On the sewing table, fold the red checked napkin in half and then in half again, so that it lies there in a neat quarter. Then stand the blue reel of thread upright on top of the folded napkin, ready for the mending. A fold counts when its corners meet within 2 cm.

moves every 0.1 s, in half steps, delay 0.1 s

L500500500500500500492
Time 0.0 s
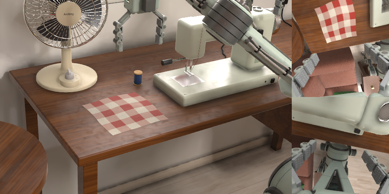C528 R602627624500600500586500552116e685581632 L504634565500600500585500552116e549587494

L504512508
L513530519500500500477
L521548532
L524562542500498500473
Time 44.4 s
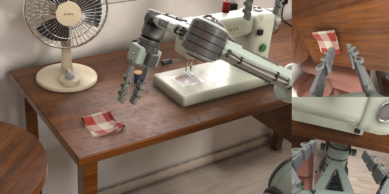C528 R602627624500600500586500552116e685581632 L498676568470593480577536552034e539600500

L504454545498548486512
L507458572497560483500
L509478590499566482518
L508492602499570482500
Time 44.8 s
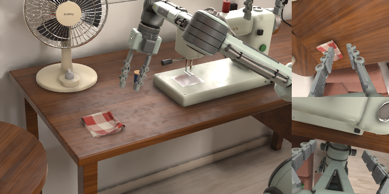C528 R602627624500600500586500552116e685581632 L499668583476596490596526514044e540598509

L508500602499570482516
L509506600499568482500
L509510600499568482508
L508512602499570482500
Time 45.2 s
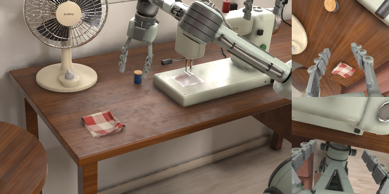C528 R602627624500600500586500552116e685581632 L501669605488599498592511463065e539600527

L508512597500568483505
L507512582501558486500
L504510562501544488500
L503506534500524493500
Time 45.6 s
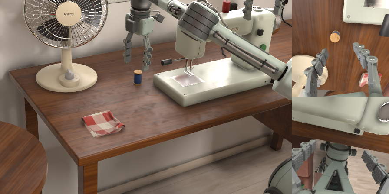C528 R602627624500600500586500552116e685581632 L503671623500600500568500427070e541607547

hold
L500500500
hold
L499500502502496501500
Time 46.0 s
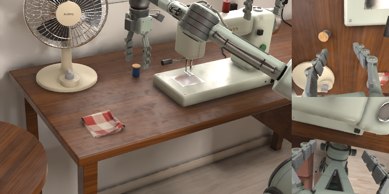C528 R602627624500600500586500552116e685581632 L503671625500600500566500425070e542608549

L499500512506478499500
L500500524511456495500
L500502534515442493500
L500504537517436493497
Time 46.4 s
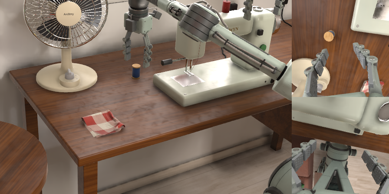C528 R602627624500600500586500552116e685581632 L503671630502600507585502447070e542609550

L500504537517434493500
L500506534517434493500
L498510526516440495500
L499518519514452495497
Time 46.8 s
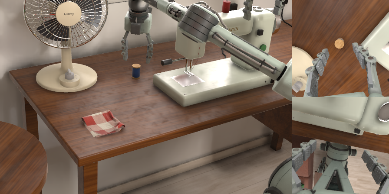C528 R602627624500600500586500552116e685581632 L503673637500598521600501494067e541609548

L500538510507474497500
L500556503503492500500
L498556499
L498540499500500500460
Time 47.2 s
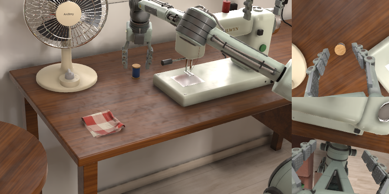C528 R602627624500600500586500552116e685581632 L503683638498597524600500506064e539612547

L502522501500500500460
L502506501500500500461
hold
hold
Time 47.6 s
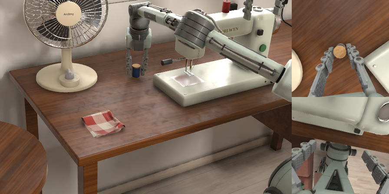C528 R602627624500600500586500552116e685581632 L503686638499597524600500506029e539613547

hold
L500498500
L500488500
L500476500
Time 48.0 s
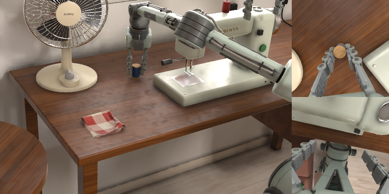C528 R602627624500600500586500552116e685581632 L503685638499597524600500506028e539612547

L500456500
L500446500
L500464500
hold
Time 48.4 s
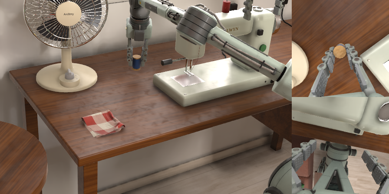C528 R602627624500600500586500552116e685581632 L503676638498597524600500506028e540609547

L500502500
hold
L499498494
L490494473
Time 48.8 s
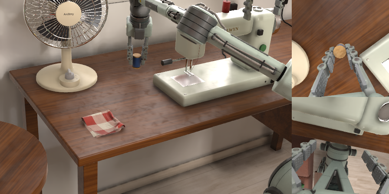C528 R602627624500600500586500552116e685581632 L503676638498597524600500506028e540609546

L483488445
L478484422
L476486411
L477490406
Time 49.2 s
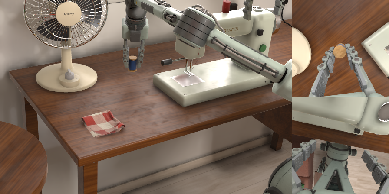C528 R602627624500600500586500552116e685581633 L498673622498597525600500506028e536607531

L476492404
L476494404
L476496404
L478498405
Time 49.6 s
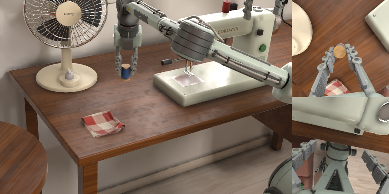C528 R602627624500600500586500552116e685581633 L493671601498597525600500506028e534609511

L478500405
L476502404
L476504404
L478506405
